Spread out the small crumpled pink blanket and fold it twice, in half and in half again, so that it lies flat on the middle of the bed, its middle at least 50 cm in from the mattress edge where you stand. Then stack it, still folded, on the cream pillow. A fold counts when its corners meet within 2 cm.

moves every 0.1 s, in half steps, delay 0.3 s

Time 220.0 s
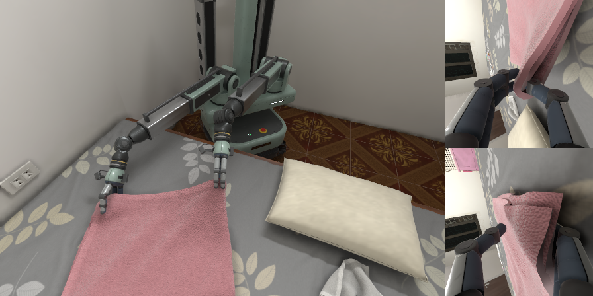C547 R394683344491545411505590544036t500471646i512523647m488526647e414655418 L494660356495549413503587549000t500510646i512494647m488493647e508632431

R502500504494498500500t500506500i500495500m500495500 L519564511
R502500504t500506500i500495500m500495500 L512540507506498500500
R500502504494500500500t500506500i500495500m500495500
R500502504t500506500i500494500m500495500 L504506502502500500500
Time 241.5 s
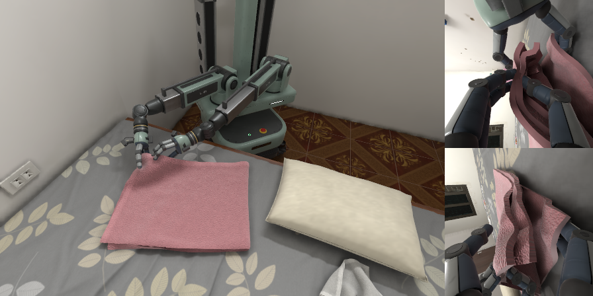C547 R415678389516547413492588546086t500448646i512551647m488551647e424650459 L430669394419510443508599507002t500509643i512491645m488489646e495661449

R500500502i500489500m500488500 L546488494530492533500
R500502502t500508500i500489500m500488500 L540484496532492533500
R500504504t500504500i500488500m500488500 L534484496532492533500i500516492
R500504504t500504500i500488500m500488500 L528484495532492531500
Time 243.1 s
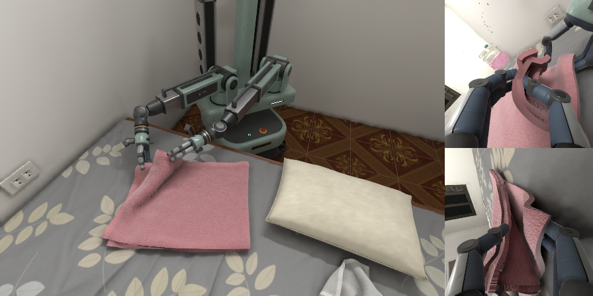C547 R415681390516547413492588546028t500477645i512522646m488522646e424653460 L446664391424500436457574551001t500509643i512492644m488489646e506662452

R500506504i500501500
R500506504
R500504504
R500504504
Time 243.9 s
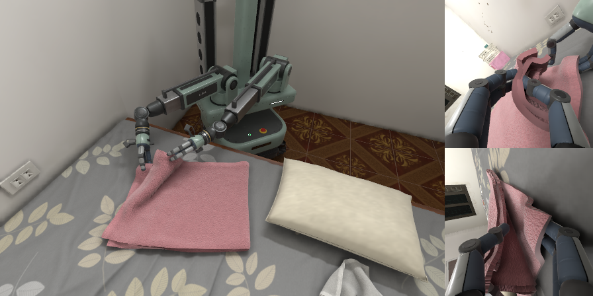C547 R415684392516547413492588546029t500476646i512522646m488522647e424655461 L446664391424500436457574551001t500509643i512492644m488489646e506662452

hold
Ri500504501m500504500
Ri500505501
R502502500t500489500i500517501m500517500 L502496500498502496500
Rt500483500i500526500m500526500 L502494500496502490500
R502502498i500529499m500529499 L500494500493504480500
R502504498i500529499m500529499 L494500500489508471500
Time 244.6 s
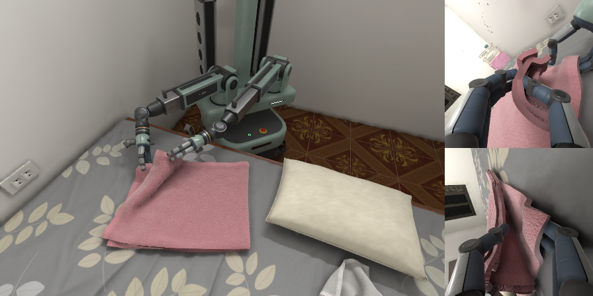C547 R415684392515547413492588546030t500475646i512521646m488521646e424655461 L446664391423500436458575551001t500509643i512492644m488489646e506662452

R502506500i500528498m500528498 L488506505484510461500
R502508500i500527498m500527498 L484512507482510457500
R502508500i500526498m500526498 L479516513482510455500
R502508500i500525498m500525498 L475522515482510455500
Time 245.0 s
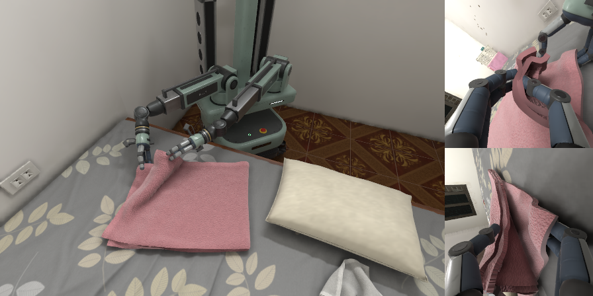C547 R415682391515547413492589546056t500460646i512533646m488533646e424653461 L445664392422508439472583547001t500509643i512492644m488489646e506658450

R502506500i500524498m500524498 L469526518482512453500
R502506500m500523498 L463530518482512453500
R500506500m500521498 L457534520484512453500
R500504500 L453538522484510457500
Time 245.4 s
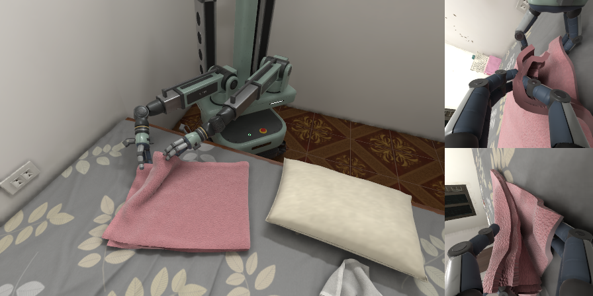C547 R415681390515547413492588546064t500459646i512541646m488540646e425652460 L440668394422523442498592538001t500509643i512493644m488490646e502654451

R500504500i500516498m500516499 L453540522486508463500
R502504500m500514499 L453538520489506473500
Ri500511499m500511499 L461532518493504482500
R502506502i500509499m500509499 L469526514
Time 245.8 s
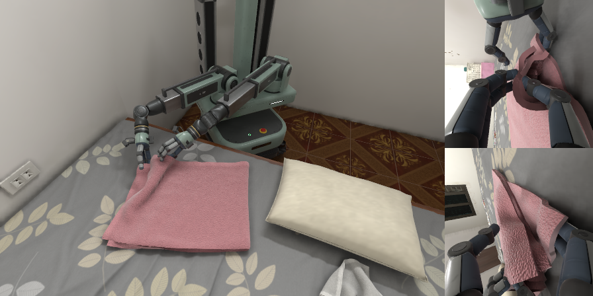C547 R415680390515547413492588546070t500459646i512546646m488546646e425652459 L434673398425535444522593529000t500509643i512493644m488490646e496652452

Ri500507499m500507499 L478520509t500482490i500512494m500516492
Ri500505500m500505500 L488512507t500496497i500500499m500503497
Ri500503500m500503500 L494504502t500512502i500486503m500489501
Ri500502500m500502500 L498498500t500518503i500481503m500484501
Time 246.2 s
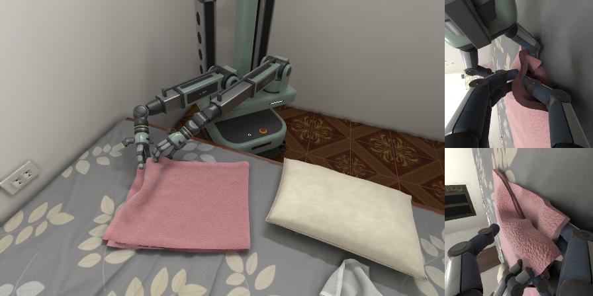C547 R416680389515547413492588546071t500459646i512548646m488548647e425651459 L427679401428541444532591525000t500509643i512493644m488490645e488654454

Ri500501500m500501500 L498494498t500519503i500481503m500483502
Ri500501500m500501500 L498490498t500512502i500489501
Ri500500499m500500499 L498490498t500504500i500496500m500496500
Ri500499500m500499500 L498490498
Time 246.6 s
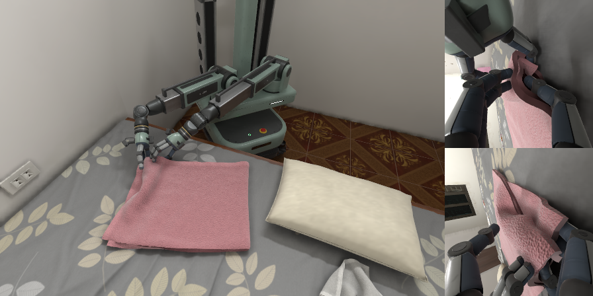C547 R415680390515547413492588547069t500459646i512545647m488545647e425652460 L426680401428541444532591525029t500524645i512477647m488477646e486655454

R502502498i500499500m500499500 L498492502t500499500i500501500
Rm500499500 L498492504t500499500m500501500
Ri500499501m500499500 L496494508
Rm500499500 L497494512
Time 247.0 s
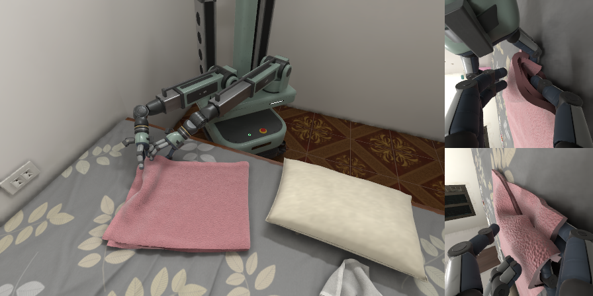C547 R415680390515547413492588547067t500459646i512543646m488543647e425652460 L425679401428541444532591525038t500528645i512473647m488473647e486654454

Ri500499500m500499500 L497496514
Ri500499500m500499500 L499496514
Rm500499500 L499498512
Ri500499500m500499500
